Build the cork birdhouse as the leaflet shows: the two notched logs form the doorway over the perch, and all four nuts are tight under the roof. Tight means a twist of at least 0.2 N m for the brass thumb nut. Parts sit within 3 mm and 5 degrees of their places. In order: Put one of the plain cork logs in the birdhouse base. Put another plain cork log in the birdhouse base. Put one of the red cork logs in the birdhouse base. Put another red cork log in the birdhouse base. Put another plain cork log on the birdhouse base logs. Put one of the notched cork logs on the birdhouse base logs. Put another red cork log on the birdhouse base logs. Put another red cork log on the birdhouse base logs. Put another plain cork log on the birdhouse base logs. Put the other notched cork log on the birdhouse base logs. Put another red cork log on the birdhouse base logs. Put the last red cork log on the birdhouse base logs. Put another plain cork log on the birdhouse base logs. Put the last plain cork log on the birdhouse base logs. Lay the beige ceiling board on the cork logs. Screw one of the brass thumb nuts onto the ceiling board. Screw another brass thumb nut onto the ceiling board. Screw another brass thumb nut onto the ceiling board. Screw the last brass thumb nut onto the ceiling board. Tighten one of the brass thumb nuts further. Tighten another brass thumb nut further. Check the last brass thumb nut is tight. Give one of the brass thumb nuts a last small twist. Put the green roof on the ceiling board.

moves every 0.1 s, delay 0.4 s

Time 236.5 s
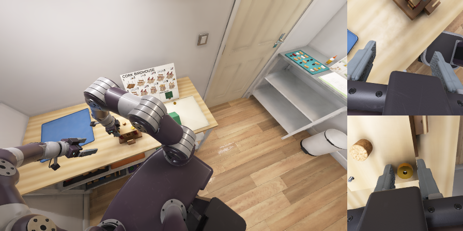C559 R411691334500600499528499404040e447577317 L386671306528588539581500442094e405570253 E448559

R501499499500443501500
R501499499500441501500
R501499500500442500500
R501499500500443500500
R501500499500442500500
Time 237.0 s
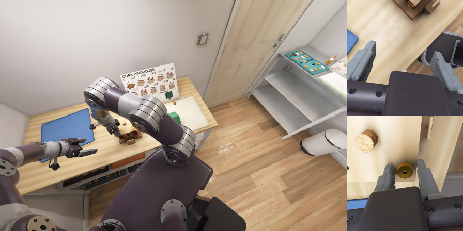C558 R411691334500600500569499428040e448576317 L386672306528588539581500442094e405570253 E448559

R502500499500442500500
R501499499500442500500
R501499500500442500500
R501499500500442500500
R501499500500442500500
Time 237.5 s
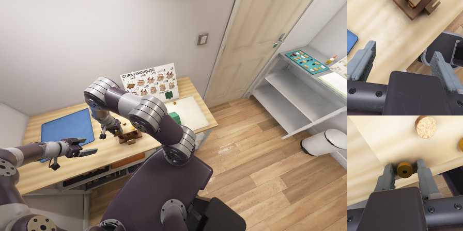C559 R411691334500600500595500532040e448576317 L386672306528588539581500442094e405570253 E448559

R501499500500443500500
R501500499500442500500
R501500499500442500500
R502499500500442500500
R501499500500441500500
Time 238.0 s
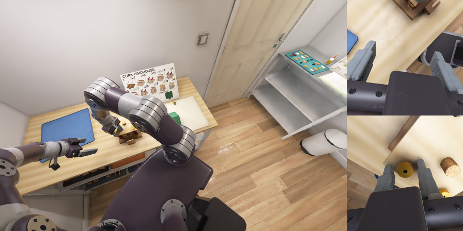C559 R411691334500600500524500597040e448576317 L386672306528588539581500442094e405570253 E448559

R500499499500441501500
R500498499500442501500
R501498500501442500500
R501499500501443500500
R501500499500446500500
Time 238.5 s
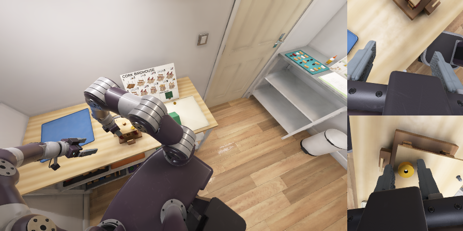C559 R411691334500600500416501554040e448576317 L386672306528588539581500442094e405570253 E448559

R501500499500466500500
hold
hold
hold
R501499500500500500481
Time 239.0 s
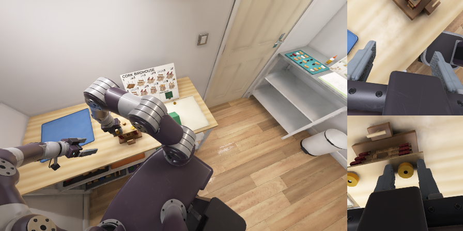C558 R411691334500600500411500455040e448576317 L386672306528588539581500442094e405570253 E448559

hold
hold
R501499500500500500493
R502499499500514500500
R502499498500538501504
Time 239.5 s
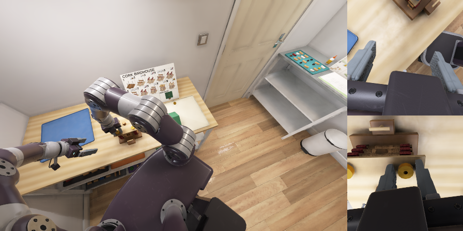C558 R411691334500600500413500451025e448576317 L386672306528588539581500442094e405570253 E448559

R503499498500553500500
R503499498500558500500
R502499498500558500500
R502499498500559500500
R502499499500558500500
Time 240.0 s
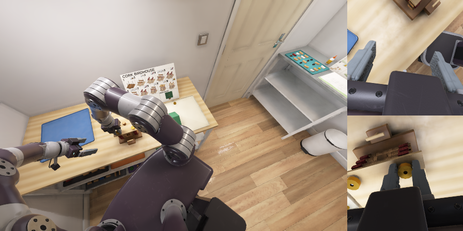C559 R411691334500600500400500498025e448576317 L386672306528588539581500442094e406570252 E448559

R501499499500558500500
R502499499500559500500
R502499499500559500500
R502499499500558500500
R502499499500558500500
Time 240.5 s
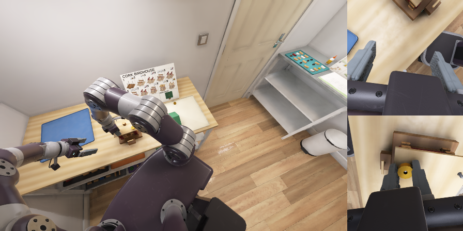C559 R411691334500600501455500589025e448576316 L386672306528588539581500442094e406570253 E448559

R501499499500558500500
R501499499500558500500
R501499499500558500500
R501499499500559500500
R501499499500558500500
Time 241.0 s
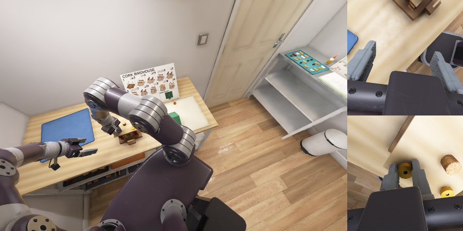C559 R411691334500600500561500579025e448576316 L386672306528588539581500442094e406570252 E448559

R501499499500558500500
R501499499500558500500
R501499499500558500500
R501499499500558500500
R501499499500559500500
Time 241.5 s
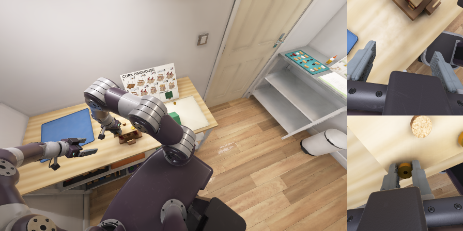C559 R411691334500600500598500480025e448577317 L386672306528588539581500442094e405570253 E448559

R501499499500544500515
R501499499500520500500
R501499499500505500500
hold
R501499499500486500500
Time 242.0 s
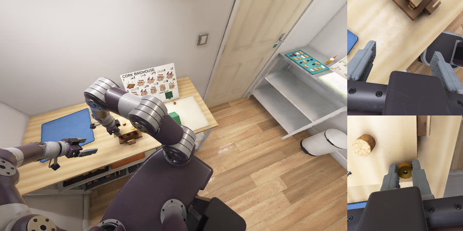C559 R411691334500600500532500405026e448576317 L386672306528588539581500442094e405570253 E448559

R501499499500462500500
R501499500500447500500
R501499500500443500500
R501498499500442500500
R501498499500442500500
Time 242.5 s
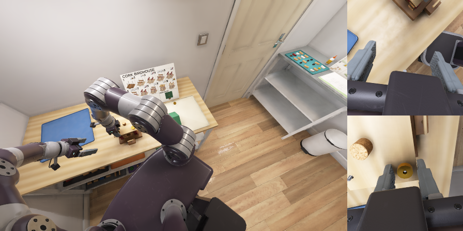C559 R411691334500600500552499415040e448576317 L386672306528588539581500442094e405570253 E448559

R501499500500442500500
R501499500500442500500
R501499500500442500500
R501499499500442500500
R501499499500442500500
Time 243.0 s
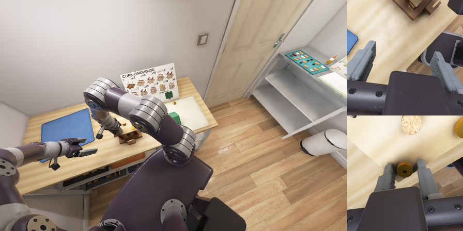C558 R411691334500600500600499509040e448576317 L386672306528588539581500442094e405570253 E448559

R501499500500442500500
R501499500500442500500
R501499500500442500500
R500499500500442500500
R500499500500442500500
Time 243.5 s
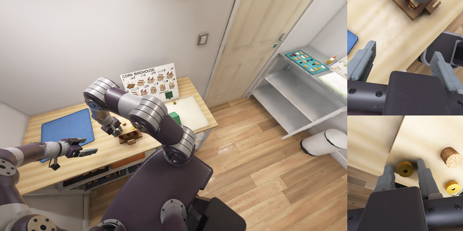C558 R411691333500600500545500589040e448576316 L386672306528588539581500442094e405570253 E448559

R501500499500443500500
R501500499500443500500
R501499500500442500500
R501499500500442500500
R501500500500442500500
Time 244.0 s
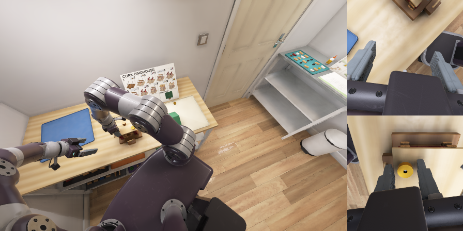C559 R411691334500600500430500571040e448576317 L386672306528588539581500442094e405570253 E448559

R501499500500443501500
R501499500500456501500
R502499499500479500500
hold
hold
